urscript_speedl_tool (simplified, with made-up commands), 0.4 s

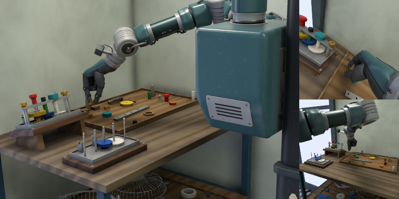R -196 431 1552, -11 99 -11, -82 -3 57, 2, tips 15 34 125, 16 58 126, 6 44 68, -10 42 60, -22 40 54. Camera 518, -1 27 96, 100 3 0

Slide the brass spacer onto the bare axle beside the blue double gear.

speedl(in_tool([0.062, -0.122, -0.059, 0.02, -0.01, -0.16]), a=5)
rq_move(255)
set_thumb([0.000, 0.000, 0.000])
set_index([0.000, 0.000, 0.000])
set_middle([0.000, 0.000, 0.000])
set_ring([0.000, 0.000, 0.000])
set_little([0.000, 0.000, 0.000])
